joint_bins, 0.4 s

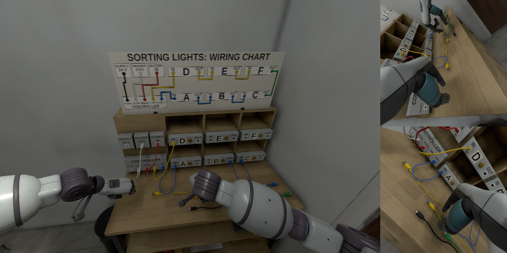R joints 55 35 -63 122 17 -93 45, 587 -56 85, 7 -25 -97, 96 29 0, 15, tips 21 33 153, 23 83 155, 9 54 93. L joints 79 76 -91 120 61 -30 -20, 590 314 86, 38 17 -91, -40 92 0, 13, tips 22 -34 153, 23 -81 155, 9 -54 93. Torso joints 540. Base. Head 0 29. Camera 156 0 696, 88 0 -48, 0 -100 0

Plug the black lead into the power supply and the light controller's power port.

129 128 128 129 128 127 128 31 128 128 128 128 128 128 128 128 128 125 122 127 145 79 109 196 28 128 128 128 128 128 128 128 128 128 127 128 128 128 128 128
